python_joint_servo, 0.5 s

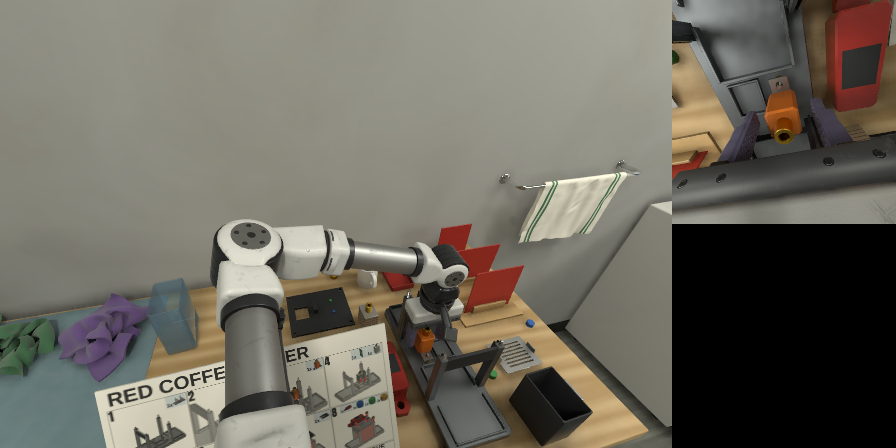R joints -10 99 105 105 85 73 -93, 617 -318 73, 1 0 -100, 0 100 0, 63. Torso joints 670. Base. Camera 256 -21 680, 80 -19 -57, -23 -97 0
arm.servo_j([-0.173, 1.734, 1.841, 1.833, 1.492, 1.270, -1.629])
arm.gripper.move(0.063)
torso.move(0.670)
base.move(0.000, 0.000, 0.000)

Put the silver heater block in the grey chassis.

arm.servo_j([-0.281, 1.814, 1.712, 1.888, 1.389, 1.358, -1.277])
